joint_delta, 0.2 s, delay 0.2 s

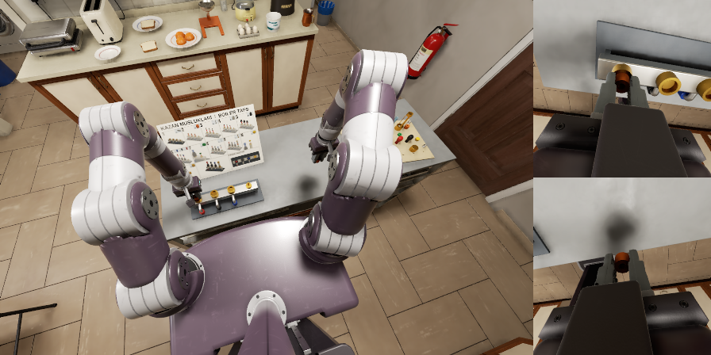R joints 26 24 34 99 1 23 -26, 380 -345 1022, 0 1 -100, 0 -100 -1, 21. L joints 0 42 27 105 0 6 0, 392 186 934, 0 0 -100, 0 -100 0, 20. Torso joints 858. Base. Camera 3 -19 1714, 45 -12 -89, -27 -96 0

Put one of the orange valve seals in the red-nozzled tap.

R500499500501500500500497 L502504501497503499495497 B500500500
